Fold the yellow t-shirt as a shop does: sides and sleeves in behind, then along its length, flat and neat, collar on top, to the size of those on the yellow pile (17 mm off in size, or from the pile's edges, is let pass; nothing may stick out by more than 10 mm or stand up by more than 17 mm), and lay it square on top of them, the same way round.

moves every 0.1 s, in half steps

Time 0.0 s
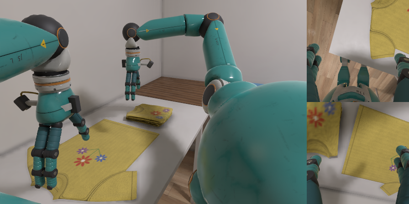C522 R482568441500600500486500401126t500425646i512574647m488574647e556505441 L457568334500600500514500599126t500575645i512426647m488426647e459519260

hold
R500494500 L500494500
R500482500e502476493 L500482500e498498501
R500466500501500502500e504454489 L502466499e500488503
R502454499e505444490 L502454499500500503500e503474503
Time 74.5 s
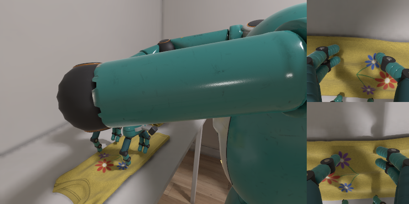C522 R458608402501600500553500585062t500460646i512539647m488539647e515528445 L486608384500600500447500415062t500540645i512461647m488461647e482528313

R500504500 L500504500e499494502
R500506500 L500506500
R502510500 L500508500
R502512500 L500510498502500500500
R500514500502500500500 L500514498
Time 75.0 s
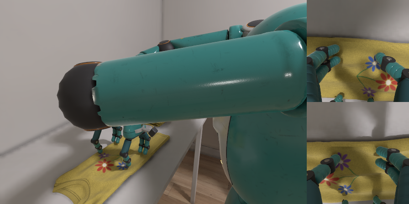C522 R458609402501600500553500585062t500460646i512539647m488539647e515529445 L486609384500600500447500415062t500540645i512461647m488461647e482529313

R500514500 L500516500
R500516500 L502514500
R500516500 L501512498502500500500
R500512498502500500500 L501510498
R500508500 L500508498
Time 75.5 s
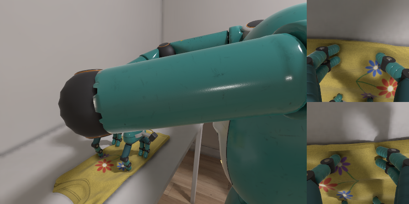C522 R458613402501600501553499584062t500460646i512539647m488539647e515531443 L487613384501600502447502415062t500540645i512461647m488461647e482531312

R500504500
hold
hold
Rt500505500i500496500m500496500 Lt500495500i500504500m500504500
Rt500509498i500493499m500493499 L499502502t500490499i500507499m500507499
Rt500512498i500491499m500491499 Lt500487498i500510499m500510499
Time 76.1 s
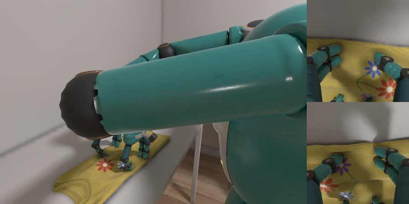C522 R458614402501600502553498584053t500465645i512535646m488536646e515531443 L486614384501600502447502415053t500535645i512465646m488465646e483531312

Ri500492499m500492499
R500500502 L500500500t500494499i500506499m500506499
Rt500500501i500499500m500499500 Lt500500501i500502500m500502500
R498500500t500495502i500503501m500502501 Lt500505502i500497501m500497501
Rt500493502i500505501m500505501 L500500500t500508502i500495501m500494501
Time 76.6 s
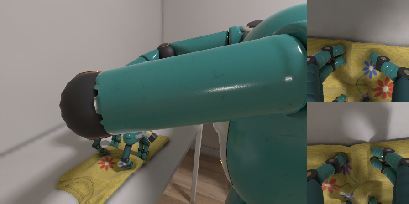C522 R458614402501600502553498584045t500470645i512531646m488531646e515531443 L486614384501600502447502415043t500530645i512469646m488469646e483531312

Rt500493501 Lt500508501i500495501
Rt500494500m500504500 Lt500507500i500495500m500496500
Rt500495500m500502500 Lt500505500m500497500
Rt500496500 Lt500504500i500497500
Rt500499500i500499500 Lt500501500i500499500m500499500
Rt500505500i500496500m500497500 Lt500494500i500504500m500504500
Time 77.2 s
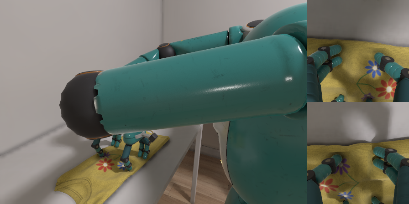C522 R458614402501600502553498584055t500463645i512534647m488535646e515531443 L487614384501600502447502415056t500538645i512464646m488464646e483531312

Rt500511499i500493499m500493499 Lt500487498i500510499m500510499
Rt500515497i500489498m500489498 Lt500481496i500514498m500515498
Rt500514497i500489498m500489498 Lt500483496i500514498m500514498
Rt500509498m500492499 Lt500490498
Rt500504500m500496500 Lt500496500
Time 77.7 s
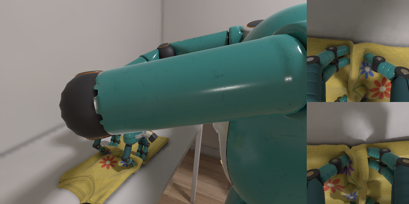C522 R458614402501600502553498584030t500477643i512524645m488525645e515532443 L486614384501600502447502415024t500519642i512478645m488478645e483531312

Rt500499501i500500501m500500501 Lt500502502i500500501m500500501
Rt500494502i500504501m500504501 Lt500508503i500494502m500494502
R500502500t500491502i500507501m500506501 L500502500t500512503i500491502m500491502
Rt500492502i500506501m500505501 Lm500492501
Rt500493502 Lm500494501
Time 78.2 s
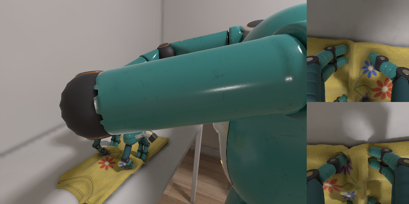C522 R458614402501600502553498584038t500472645i512528646m488528646e515532443 L486614384501600502447502415038t500528645i512473646m488473646e483531312

Rt500495501m500502501 Lt500504501i500496501m500495501
Rt500495501m500502501 Lm500496500
Rt500499500m500501500 Lt500501500i500499500m500499500
Rt500505499i500497499m500497499 Lt500496499i500503499m500504499
R500502500t500510498i500494499m500494499 Lt500492498i500506499m500507499
Rt500514497i500491498m500491498 Lt500489497i500508498m500509498
Rt500513496i500490498m500490498 Lt500489497i500509498m500509498
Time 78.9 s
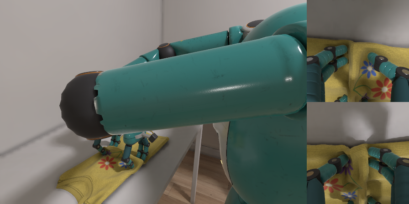C522 R458614402501600501553498584033t500475644i512525646m488526646e515532443 L487614384501600502447502415034t500525644i512474646m488475646e483531312

Rt500510497i500491498m500491498 Lt500491498i500508499m500508499
Rt500505499i500494499m500494499 Lt500494499i500506499m500506499
Rt500501501i500497500m500497500 Li500504500m500504500
Ri500499501m500499501 Lt500499500
Rt500499501 L500502498t500500501i500501501m500501501
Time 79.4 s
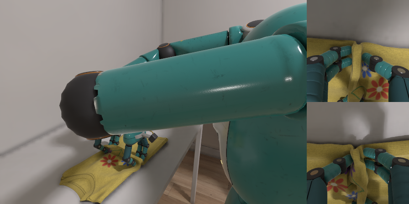C522 R458614402501600502553498584015t500485643i512517645m488517645e515532443 L486614384501600502447502415014t500515642i512484644m488484645e483531312

R500502500t500499501i500500501m500500501 Lt500502502i500500501m500500501
Rt500498502i500501501 L500502500t500502502i500499501m500499501
Rm500501501 Lt500502502
Rt500498502i500501501 Lt500502501i500499501
Lm500499501
hold
Li500499501
Ri500499500m500499500
Rt500501500i500498500m500498500 Lt500498500i500501500m500502500
Rt500502500 Lt500497499i500502499
Rt500508497i500494498m500494498 Lt500491497i500507498m500507498
Rt500514494i500489496m500489496 Lt500485494i500512496m500512496
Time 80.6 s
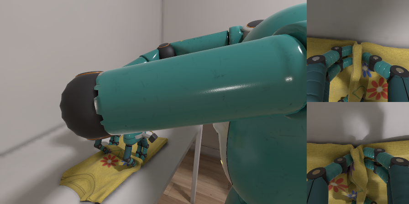C522 R458614402501600502553498584012t500486644i512515646m488515645e515532443 L487614384501600502447502415009t500513643i512487645m488487645e483531312

Rt500515494i500488496m500488496 Lt500485494m500512496
Rt500512495i500489497m500489497 Lt500487494i500510496m500511496
Rt500516492i500487495m500487495 Lt500484493i500512495m500513495
Rt500517492i500486495m500486495 Lt500484492i500513495
Ri500486494m500486494 Lm500513495
L498502500t500484492
Rt500517491i500486494 Li500513495
Lt500483492
Rm500485494
Li500514494m500514494
R500498500 L500496500t500483491
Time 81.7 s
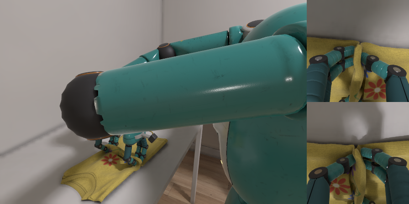C522 R458614402501600502553498584005t500489643i512512645m488512645e515532443 L486614384501600502447502415004t500510643i512489645m488489645e483531312

R500492500 L498490500
R500484500 L498484500
R500480500t500518491 L500482500
R500478500 L502480500
R500478500 L502478500
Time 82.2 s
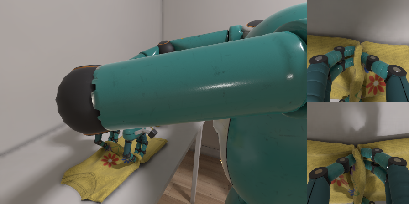C522 R458609402501600502553498585005t500489643i512512645m488512645e515529444 L486609384501600502447502415004t500510643i512489645m488490645e482529312

R500476500498500500500 L502476500
R500476500i500485494 L502474500498500499500
R500472500 L500472500
R500470500 L500472500
R500470500 L500472500
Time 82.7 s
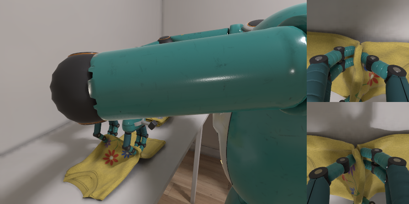C522 R458602402501600501553499585005t500489643i512511645m488512645e515525446 L487602384501600501447501415004t500510643i512489645m488490645e481525311

R500470500 L499472502
R500470500 L499470502
R500472500 L498470500
R500472498 L498472500499500502500
R500474498498500500500 L500474500
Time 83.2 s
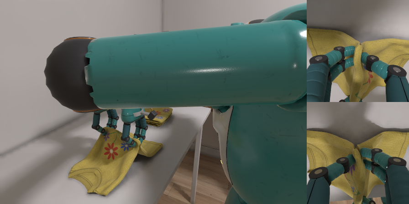C522 R458594402501600501553499585005t500489643i512511645m488512645e515521447 L486594384500600500447500415004t500510643i512489645m488490645e481520311

R500474500 L500472500
R500474502 L500472500
R500476502 L500476500
R500480502 L500480500
R500482500 L500482500
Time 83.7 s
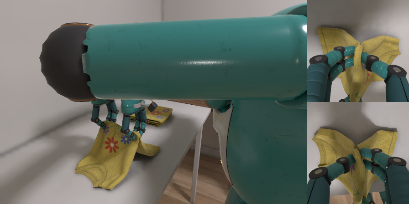C522 R458588402500600500553500585005t500489643i512511645m488512645e515517449 L486588384500600500447500416004t500510643i512489645m488490645e481517311

R500484500 L500482500
R500490500 L500488500
hold
hold
hold
R500492500 L500492500
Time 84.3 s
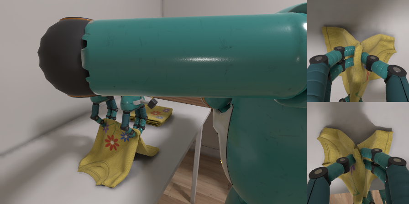C522 R458586402500600500553500585005t500489643i512511645m488512645e515516449 L486586384500600500447500415004t500510643i512489645m488490645e481515310

R500482500 L502484500
R500474500 L502478500
R500474500 L500476500
R500474500 L500474502
R500474500 L502472501
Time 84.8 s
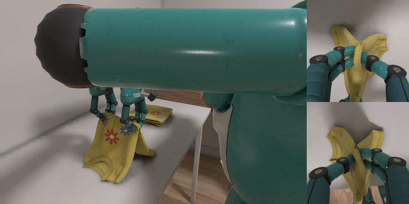C522 R458579402500600500553500585005t500489643i512511645m488512645e515513449 L486579384500600500447500415004t500510643i512489645m488490645e481512310

R500470500 L502470500
R500468500 L500470500
R500470500 L500470500
R498470500 L498468499
R498468500 L498468500
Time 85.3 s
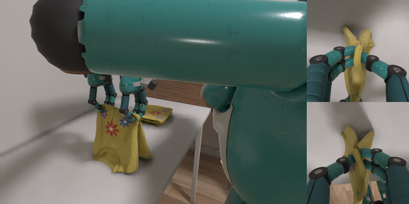C522 R458572402500600500553500585005t500489643i512511645m488512645e516508449 L486572384500600500447500415004t500510643i512489645m488490645e481508310

R500468500 L499468502
R500468500 L500470502
R500468500 L500470500
R501470504500504500500 L498468499500504500500
R499470506498508500500 L494468499498508500500
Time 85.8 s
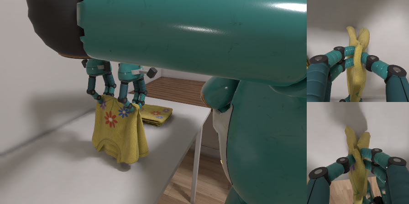C522 R458562403500600500555500583005t500489643i512511645m488512645e516504449 L486562384500600500445500417004t500510643i512489645m488490645e481503310

R498470509498510500500 L492470500498510500500
R499472513498512500500 L490472500498512500500
R499476515498516500500 L487476499498514500500
R499480515499516502500 L487482499498516500500
R499484515499518502500 L485484499499518502500
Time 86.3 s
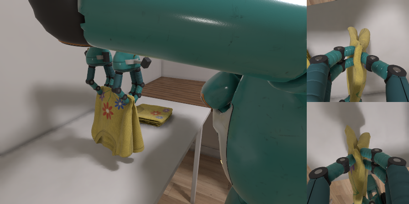C522 R457556406499600498565502576005t500489643i512511645m488512645e518500452 L483556384499600499435498424003t500510643i512489645m488490645e482500310

R498488517499520502500e510486514 L484486502497520503500
R499488521497522503500 L482488502497522503500m500514494
R501488520497522503500 L480490503497522505500
R499492523497524503500 L480490503497524505500
R499494521497526503500 L478492503497526505500
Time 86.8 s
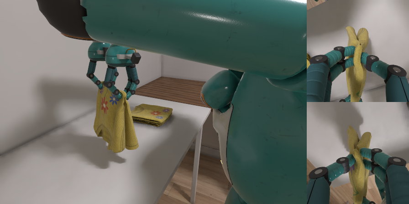C522 R457553412495600496580506560005t500489643i512511645m488512645e520498457 L478553385495600496420494440003t500510643i512490645m488490645e482498312

R499494523497526505500 L476494504497526505500
R501494522497526505500 L475494506497526505500
R501494522497526505500 L475494506497526505500
R503496522497526505500 L475496506497526505500
R503496520497524505500 L475496508497524505500
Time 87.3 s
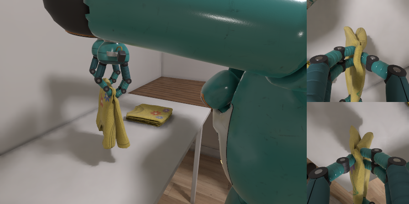C522 R457551418490599495592511539005t500489643i512511645m488512645e524497463 L471551386490599495409489461003t500510643i512490645m488490645e483497314

R502496518499524504500 L477498508499522504500
R502496516499522504500 L478498510499522506500
R502498518499520504500 L477498508499522506500
R504498517499520504500 L478498511499522504500
R504498517499522504500 L480498511499520504500
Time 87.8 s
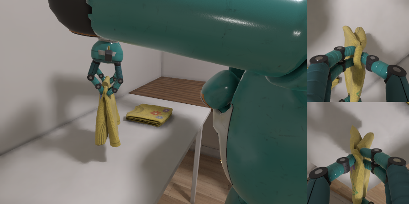C522 R458551422485599497596515522005t500489643i512511645m488512645e528496467 L465551389485599497403485479003t500510643i512490645m488490645e483497317

R502496516499520504500 L482498511499520504500
R501496514499518504500 L482498511499520504500
R501498514499518504500 L480498513499518504500
R501500514499518504500 L480498513499516506500
R503500512499518504500 L482498512501516506500
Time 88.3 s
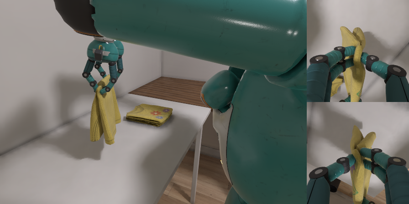C522 R459550426480598499598520502005t500490643i512511645m488512645e530495470 L459550392480598499402480497003t500510643i512490645m488490645e483497319

R503498512499516504500 L484500512501516504500
R502498510500516502500 L486500512501516504500
R502500510500514502500 L486500512499516504500
R502500508501514504500 L486498512499514504500
R502498510501514504500 L488498511501512504500
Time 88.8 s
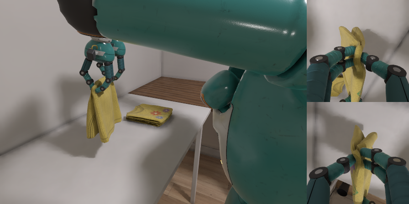C522 R459550429478597502597522490005t500490643i512511645m488512645e532494472 L456550395477597502403477510003t500510643i512490645m488490645e484497321

R502498510500512502500 L488500509500510502500
R502500508499510502500 L489500507500510502500
L493500506
hold
hold
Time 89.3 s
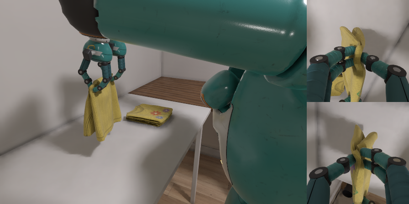C522 R459550430476597503596524483005t500490643i512511645m488512645e533494473 L453550397476597504404476516003t500510643i512490645m488490645e484498322

hold
hold
hold
hold
hold
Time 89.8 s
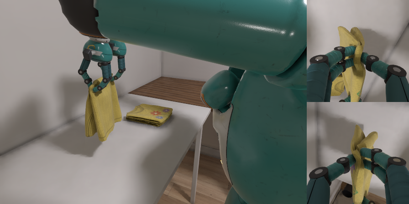C522 R459550430476597503596524483005t500490643i512511645m488512645e533494473 L453550397476597504404476516003t500510643i512490645m488490645e484498322

hold
hold
hold
hold
hold
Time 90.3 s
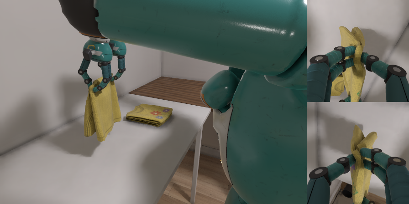C522 R459550430476597503596524483005t500490643i512511645m488512645e533494473 L453550397476597504404476516003t500510643i512490645m488490645e484498322

hold
hold
hold
hold
hold
hold
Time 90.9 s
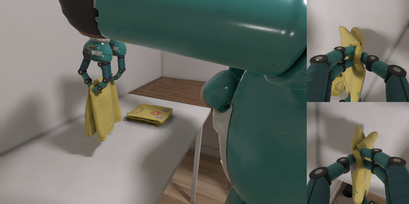C522 R459550430476597503596524483005t500490643i512511645m488512645e533494473 L453550397476597504404476516003t500510643i512490645m488490645e484498322

B500497498
B499492493
B499486488
B499480483
B498474479
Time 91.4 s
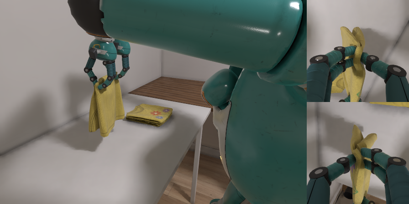C522 R463550439476597504595524480005t500490643i512511645m488512645e539494480 L456550406476597505405476519003t500510643i512490645m488490645e484498330

R501500502 B497470475
B497467473
B497466471
B497465471
B497465471
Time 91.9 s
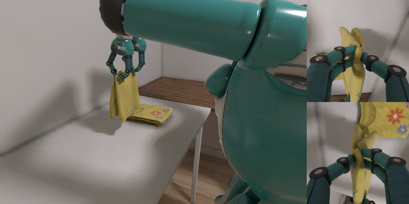C522 R479550468477597507593524471004t500490643i512511645m488512645e558494500 L468550436477597507407476529003t500510643i512490645m488491645e488498357

B497467472
B497470474
B498473477
Rm500485494 B498478481
B499483486
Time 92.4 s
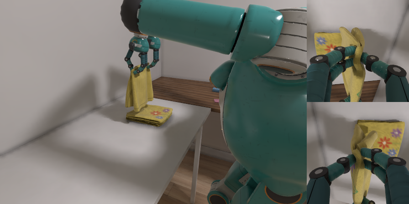C522 R495550492478597508589524462004t500490643i512511645m488512645e576494517 L481550461477597509410476537003t500510643i512490645m488491645e494498381

B499489491
Rt500518491
hold
hold
hold
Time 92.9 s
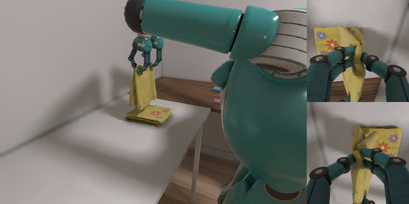C522 R497550495478597509589524461004t500490643i512511645m488512646e579494519 L483550464478597510411476539003t500510643i512490645m488491645e495498385

hold
hold
hold
hold
hold
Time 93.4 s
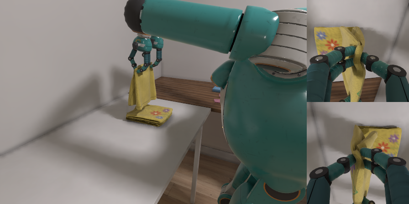C522 R497550496478597509589524461004t500490643i512511645m488512646e579494519 L484550465478597510411476539003t500510643i512490645m488491645e495498385

hold
hold
hold
hold
hold
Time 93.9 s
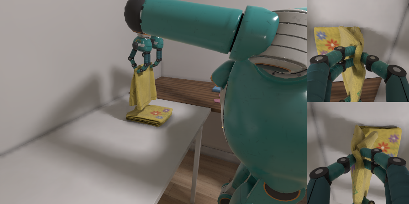C522 R497550496478597509589524461004t500490643i512511645m488512646e579494519 L484550465478597510411476539003t500510643i512490645m488491645e495498385

hold
hold
hold
hold
hold
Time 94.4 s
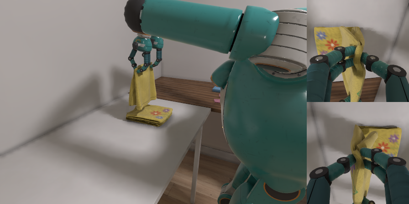C522 R497550496478597509589524461004t500490643i512511645m488512646e579494519 L484550465478597510411476539003t500510643i512490645m488491645e495498385

hold
hold
hold
hold
hold
